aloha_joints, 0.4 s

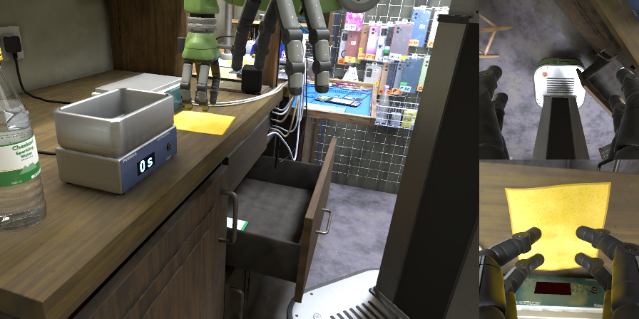R joints 24 -10 20 88 139 120 65, 393 -337 800, 0 0 -100, 64 77 0, 39, tips 18 -27 146, 18 27 147, -18 27 147, -18 -27 147. L joints -27 -16 58 69 123 144 -120, 430 20 935, 0 0 -100, 0 -100 0, 126, tips 18 74 147, 18 -74 147, -18 -74 147, -18 74 147. Torso joints 787. Camera 693 441 1022, -42 -81 -40, -90 44 5
[-0.470, -0.278, 1.010, 1.206, 2.141, 2.520, -2.101, 1.00, 0.018, 0.074, 0.147, 0.018, -0.074, 0.147, -0.018, -0.074, 0.147, -0.018, 0.074, 0.147, 0.421, -0.182, 0.347, 1.536, 2.429, 2.096, 1.131, 0.31, 0.018, -0.027, 0.146, 0.018, 0.027, 0.147, -0.018, 0.027, 0.147, -0.018, -0.027, 0.147, 0.787]

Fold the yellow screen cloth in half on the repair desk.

[-0.470, -0.278, 1.010, 1.206, 2.141, 2.520, -2.101, 1.00, 0.018, 0.074, 0.147, 0.018, -0.074, 0.147, -0.018, -0.074, 0.147, -0.018, 0.074, 0.147, 0.426, -0.160, 0.312, 1.505, 2.465, 2.032, 1.170, 0.31, 0.018, -0.028, 0.146, 0.018, 0.028, 0.147, -0.018, 0.028, 0.147, -0.018, -0.028, 0.147, 0.787]
